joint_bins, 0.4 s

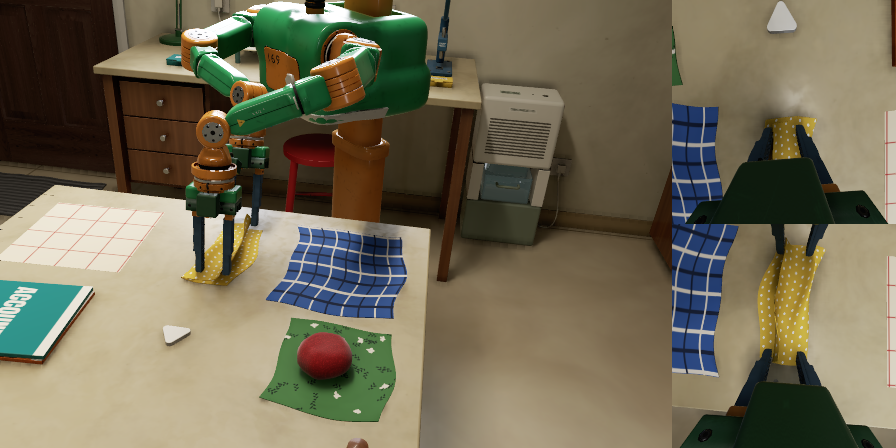R joints 86 -19 -102 78 -108 66 -124, 319 168 24, 22 25 -94, 72 -69 -2, 35. L joints 100 48 -120 80 92 -67 79, 438 288 24, 12 11 -99, 73 -68 1, 34. Torso joints 721. Camera 796 1087 583, -53 -70 -48, -81 58 5

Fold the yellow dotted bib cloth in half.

143 127 142 137 139 142 132 160 149 153 130 154 126 110 122 160 128
